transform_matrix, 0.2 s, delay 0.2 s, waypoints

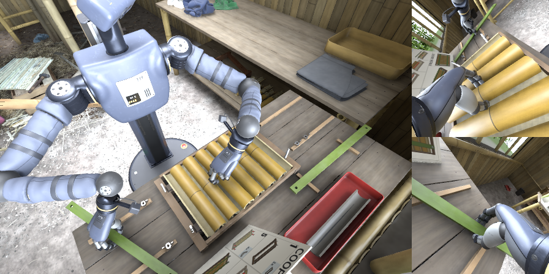R 496 -304 801, 0 0 -100, 48 -88 0, 25, tips 15 27 124, 23 67 125, 7 66 125, -10 42 56, -22 42 51. L 528 110 844, 4 1 -100, -9 100 0, 42, tips 15 -19 124, 24 -75 125, 6 -76 125, -10 -42 56, -22 -41 51. Base. Camera 840 -104 1552, -55 29 -79, 54 84 -7
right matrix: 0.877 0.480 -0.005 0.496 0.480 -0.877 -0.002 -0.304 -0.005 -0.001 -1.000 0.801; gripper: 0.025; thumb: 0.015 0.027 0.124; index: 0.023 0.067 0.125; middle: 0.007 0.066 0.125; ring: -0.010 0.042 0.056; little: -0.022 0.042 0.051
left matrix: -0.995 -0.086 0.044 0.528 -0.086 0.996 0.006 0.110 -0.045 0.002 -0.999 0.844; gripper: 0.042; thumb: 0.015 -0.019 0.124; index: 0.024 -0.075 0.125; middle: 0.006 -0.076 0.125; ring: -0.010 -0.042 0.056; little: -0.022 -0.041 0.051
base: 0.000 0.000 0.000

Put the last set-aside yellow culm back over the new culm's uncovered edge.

right matrix: 0.870 0.493 -0.001 0.496 0.493 -0.870 -0.001 -0.305 -0.002 0.000 -1.000 0.801; gripper: 0.010; thumb: 0.017 0.048 0.118; index: 0.022 0.057 0.122; middle: 0.005 0.054 0.121; ring: -0.011 0.042 0.057; little: -0.021 0.042 0.051
left matrix: -0.995 -0.086 0.046 0.523 -0.086 0.996 0.005 0.110 -0.046 0.001 -0.999 0.843; gripper: 0.028; thumb: 0.017 -0.041 0.119; index: 0.023 -0.064 0.124; middle: 0.006 -0.064 0.122; ring: -0.010 -0.042 0.057; little: -0.021 -0.041 0.052
base: 0.000 0.000 0.001
